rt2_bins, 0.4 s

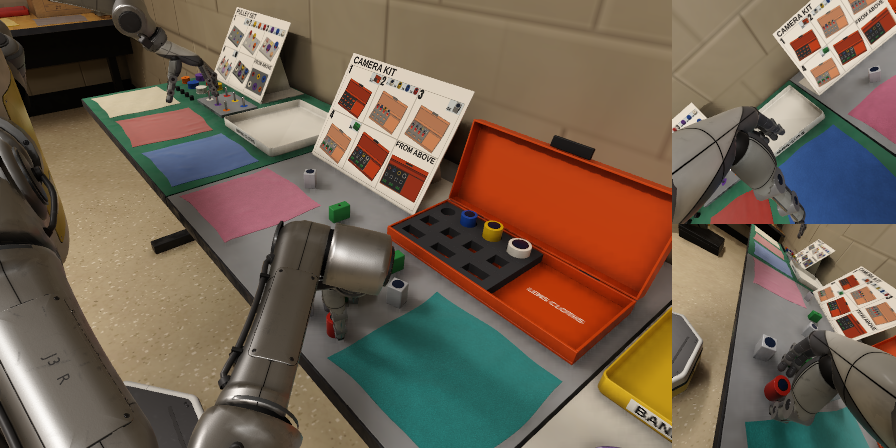R 461 -300 33, 0 0 -100, 43 90 0, 47, tips 13 19 134, 26 82 136, 6 82 136, -11 43 71. L 494 484 179, 0 0 -100, -100 0 0, 104, tips 9 10 133, 25 -112 135, 6 -113 135, -11 -113 131. Base. Camera 174 -764 585, 44 71 -56, 85 -53 0

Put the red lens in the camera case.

0 128 128 128 128 128 128 165 129 132 128 128 124 128 129 123 128 128 128 128 128 128 128 128 128 128 0 128 128 128 128 128 128 128 128 128 128 128 128 128 128 128
